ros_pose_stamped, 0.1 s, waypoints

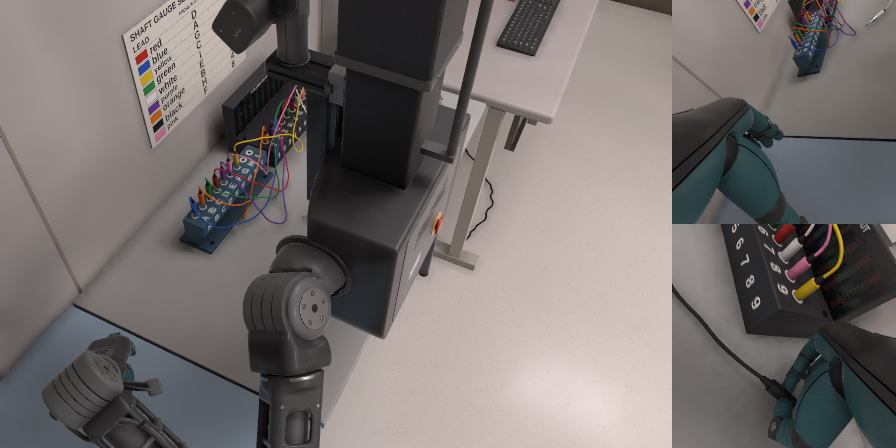R 427 -714 21, 17 -18 -97, 71 70 -1, 2, tips 18 34 106, 18 57 108, 7 45 62, -10 43 56. L 254 396 228, -1 0 -100, -64 77 0, 96, tips 15 12 123, 21 -106 124, 4 -106 125, -13 -107 122. Base. Camera -213 665 1148, 26 -60 -76, -90 -44 3
right_pose: {position: {x: 0.4266, y: -0.7139, z: 0.0212}, orientation: {x: 0.383, y: 0.916, z: -0.049, w: 0.111}}
right_gripper: {position: 0.0015}
right_thumb: {thumb_x: 0.0177, thumb_y: 0.0341, thumb_z: 0.1061}
right_index: {index_x: 0.0184, index_y: 0.0565, index_z: 0.1082}
right_middle: {middle_x: 0.0068, middle_y: 0.0448, middle_z: 0.0625}
right_ring: {ring_x: -0.0102, ring_y: 0.0432, ring_z: 0.0559}
left_pose: {position: {x: 0.2544, y: 0.3960, z: 0.2278}, orientation: {x: 0.341, y: -0.940, z: -0.001, w: 0.002}}
left_gripper: {position: 0.0960}
left_thumb: {thumb_x: 0.0150, thumb_y: 0.0120, thumb_z: 0.1231}
left_index: {index_x: 0.0211, index_y: -0.1057, index_z: 0.1242}
left_middle: {middle_x: 0.0040, middle_y: -0.1062, middle_z: 0.1253}
left_ring: {ring_x: -0.0125, ring_y: -0.1069, ring_z: 0.1215}
base: {forward: 0.0000, left: 0.0000, turn_left: 0.000}

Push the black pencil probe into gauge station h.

right_pose: {position: {x: 0.4224, y: -0.7173, z: -0.0012}, orientation: {x: 0.373, y: 0.920, z: -0.048, w: 0.110}}
right_gripper: {position: 0.0000}
right_thumb: {thumb_x: 0.0177, thumb_y: 0.0391, thumb_z: 0.1041}
right_index: {index_x: 0.0194, index_y: 0.0505, index_z: 0.1052}
right_middle: {middle_x: 0.0068, middle_y: 0.0445, middle_z: 0.0630}
right_ring: {ring_x: -0.0102, ring_y: 0.0424, ring_z: 0.0565}
left_pose: {position: {x: 0.2553, y: 0.3967, z: 0.2278}, orientation: {x: 0.341, y: -0.940, z: -0.002, w: 0.002}}
